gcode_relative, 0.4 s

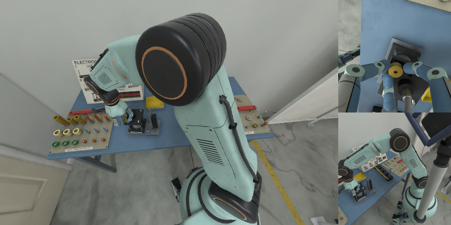R 426 271 1010, -1 0 -100, 81 -58 -1, 24, tips 0 -17 146, 13 18 146, -20 -2 145. Base. Head -24 54. Camera 39 180 1520, 53 -24 -81, -41 -91 0

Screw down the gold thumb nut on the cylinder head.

G91 G1 X-0.1 Y-0.4 Z0.0 A0.0 B0.0 C-2.5 S36.4
M100 (thumb) 0.0 -4.7 0.1
M100 (index) 3.9 -4.9 0.9
M100 (middle) -0.9 11.0 1.6
